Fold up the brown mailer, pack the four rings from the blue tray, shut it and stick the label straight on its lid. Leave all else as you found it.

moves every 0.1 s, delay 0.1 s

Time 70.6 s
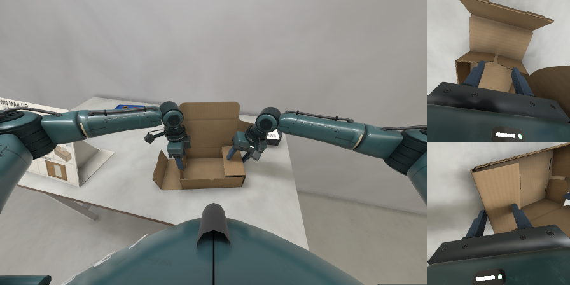C544 R524611340471595508405471493051e605550296 L471611339499600498497502600059e407544302 E500545

R502511506512503480492
R504513505514503486500
R503514506515502492490
R504516505514501496500
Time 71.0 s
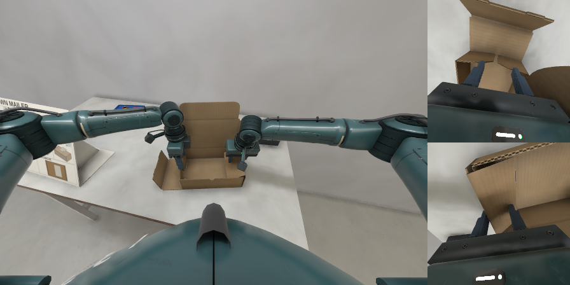C544 R526615342496596527400497495038e597546302 L471611339499600498497502600059e407544302 E500545

R503516505513501498491
R504514505512501499500
R504513504510500500489
R505514503506500500500
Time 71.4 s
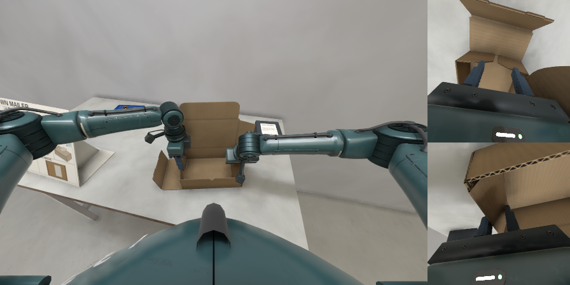C544 R527619343498589545400500495024e598550302 L471611339499600498497502600059e407544303 E500545

R504514503504500500490
R503513503502500500491
R502513503
R501514502499500500495
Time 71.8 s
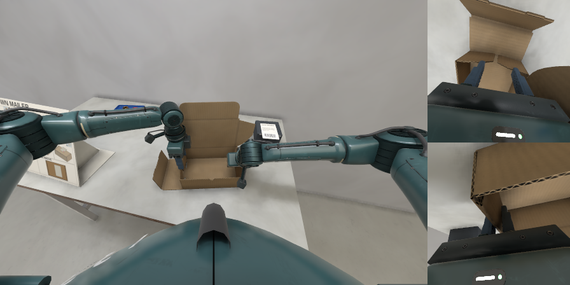C544 R528621344498586551400500495013e599552300 L471611339499600498498501600059e407544303 E500545

R501515502
R501519501e498505500
R501521501
R500521500
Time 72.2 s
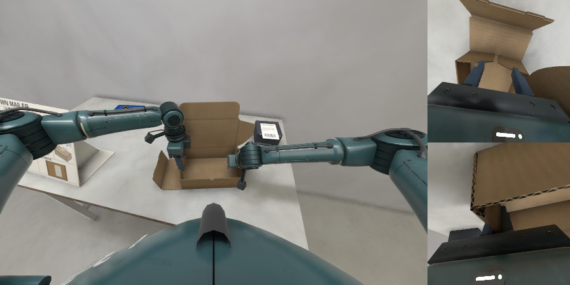C544 R528623344498586552400501495010e599553300 L471611339499600499498501600059e407544303 E500545

R500521500
R500523500
R499524500
R499523501
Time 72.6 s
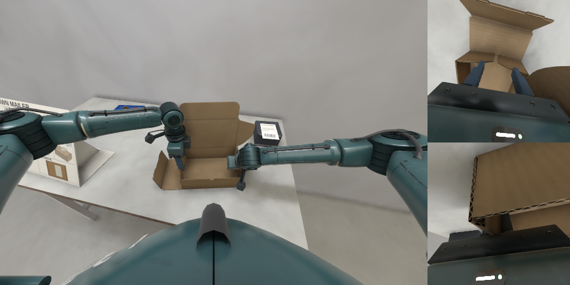C544 R528625344499587550400501496010e598554301 L471611339499600499498501600059e407544303 E500545

hold
R500522502
hold
hold
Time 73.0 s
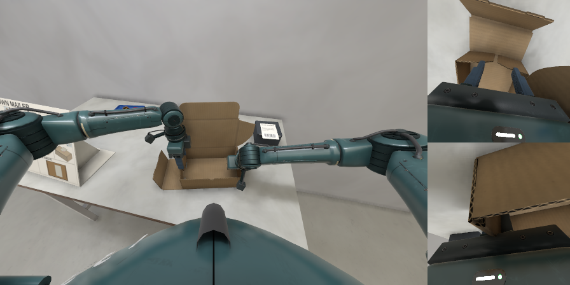C544 R528625344499587549400501496010e598554301 L471611339499600499498501600059e407544303 E500545

R500520502
R500518502501499500497
R500515502
R500512502501499501495
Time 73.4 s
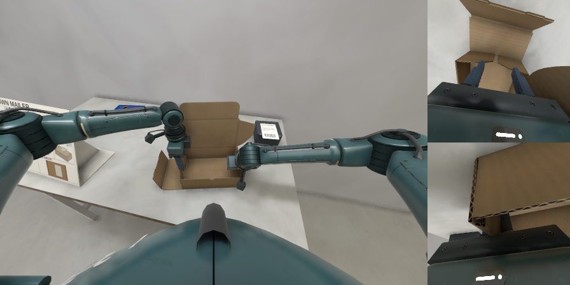C544 R528625344499587549400501496009e598554301 L471611339499600499498501600059e407544303 E500545

R500509502
R500507502
R500506502
hold
R500507502
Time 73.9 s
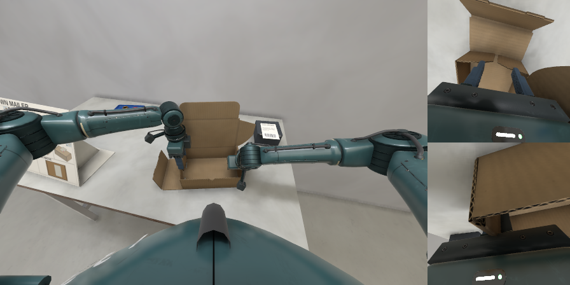C544 R529625344498587549400501496009e599554300 L471611339499600498498502600059e407544303 E500545

R500509502
R500511502
R500513502
R500515502
R501517502
R501518502
R501519502
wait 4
R500519502502499500507
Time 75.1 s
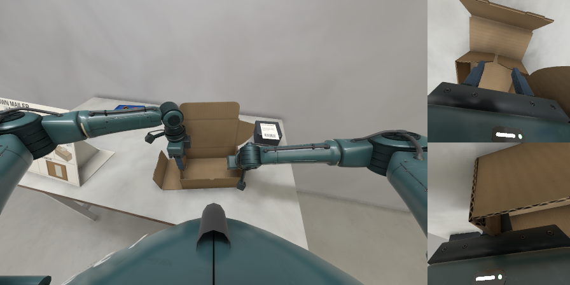C544 R529625344498587548400500496009e599554300 L471611339499600499498501600059e407544303 E500545

hold
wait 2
R501520502
hold
R501521502
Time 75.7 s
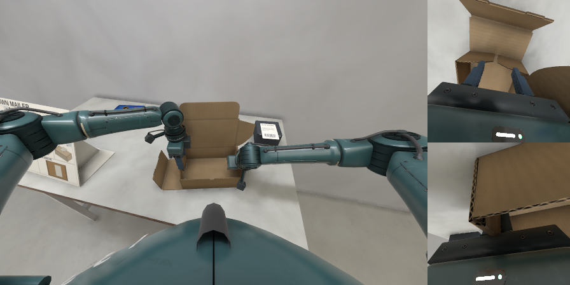C544 R528625344498587548400500496009e599554300 L471611339499600499498501600059e407544303 E500545

R501522502
hold
R501523502
R501524502e497509499
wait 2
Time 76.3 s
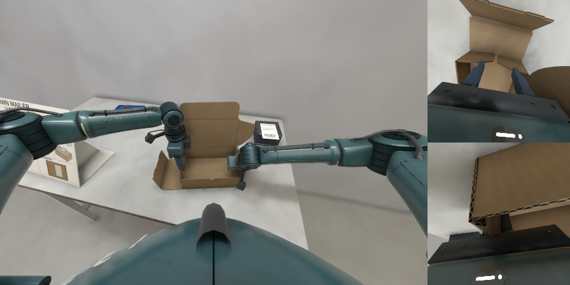C544 R528626344498587549400500496009e598554301 L471611339499600499498501600059e407544303 E500545

hold
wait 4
R501522502 L498513498
R501520502502500500508 L498512499498500501505
R501516502 L498510500
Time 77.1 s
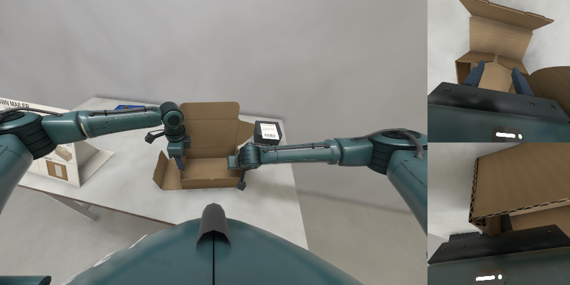C544 R528625344498587548400500496009e598553301 L471611339499600499498501600059e407544303 E500545

R501512502502500500514 L498507500498500500504
R500508502 L499506502498500500500
R500504502502500500495 L499504503
R500502502 L499503503
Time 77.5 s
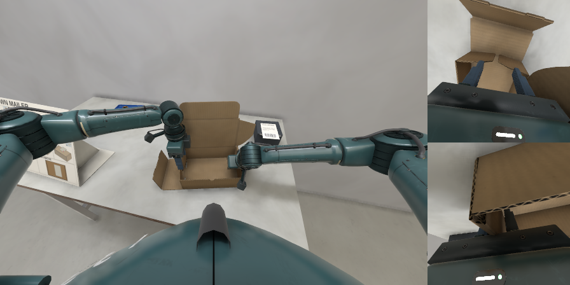C544 R528625343498588548400500495023e599553300 L471611338499600497498503600063e407544303 E500545

R500502503 L499502503
R501502503 L499503500499500500504
R501503502 L500503500
hold
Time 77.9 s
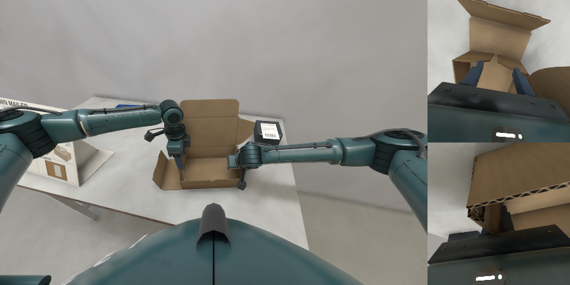C544 R528624344497587549400500495013e599553300 L470610339499600497498503600067e407543302 E500545

L500504500499500500497
hold
R501504501500500499495
hold
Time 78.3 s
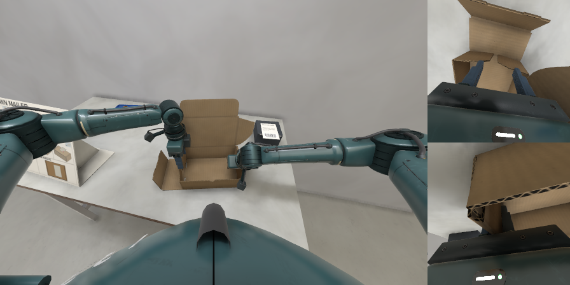C544 R528624344498587549400500495013e599553299 L471610339499600497498503600064e407543302 E500545

hold
hold
R500505501
R500507501501500500497
R500510501
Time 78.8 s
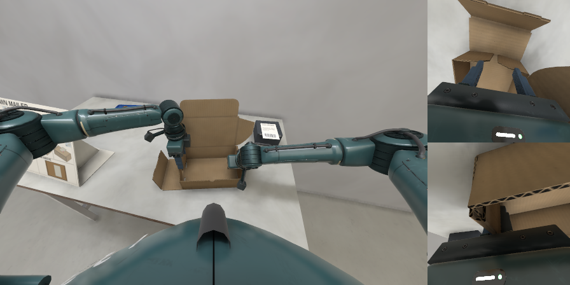C544 R528624344498587549400501495009e599553300 L471610339499600498498502600064e407543302 E500545

R500512500
R500515500
R500518500
R500520500500500500500
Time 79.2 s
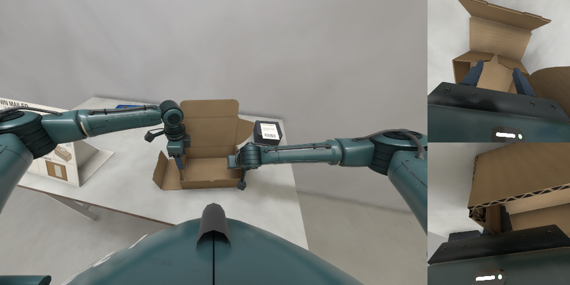C544 R528625344498587550400501495009e599554300 L471611339499600498498502600064e407544303 E500545

R500522500
R500523500500500500506
hold
R500523500
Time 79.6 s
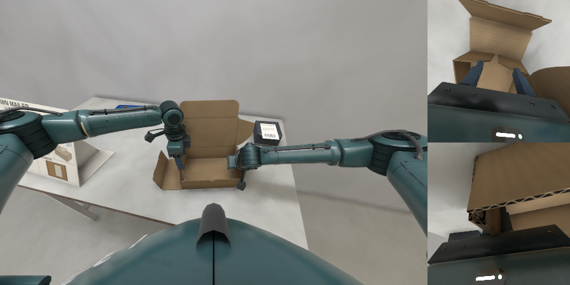C544 R528625344499587549400501496010e599554300 L471611339499600498498502600064e407544303 E500545

hold
hold
hold
hold
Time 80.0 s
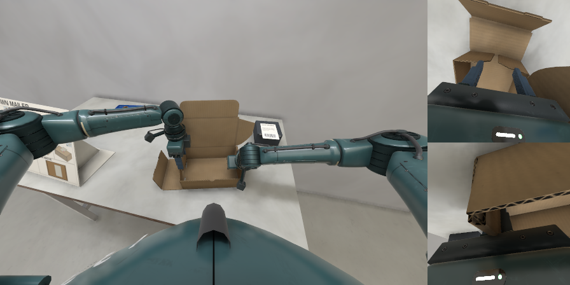C544 R528625344499587549400501496009e598554300 L471611339499600498498502600064e407544303 E500545

hold
hold
hold
hold
